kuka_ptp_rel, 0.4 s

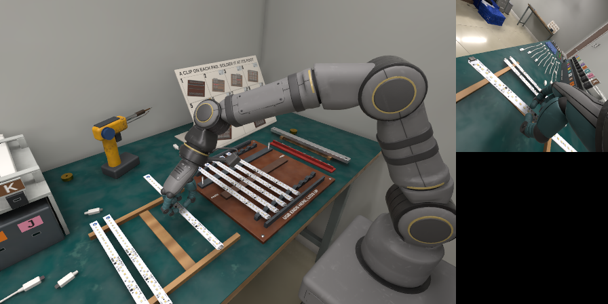R joints -28 23 2 91 40 53 -81, 420 323 54, 1 0 -100, -1 100 0, 5, tips 15 26 90, 16 50 91, 5 37 54. Torso joints 378. Base. Camera 61 520 450, 62 -59 -52, -68 -74 2

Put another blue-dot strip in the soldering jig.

PTP_REL {A1 10.13, A2 -5.94, A3 -3.03, A4 8.11, A5 1.74, A6 6.46, A7 -12.39}
GRIP(0.0)
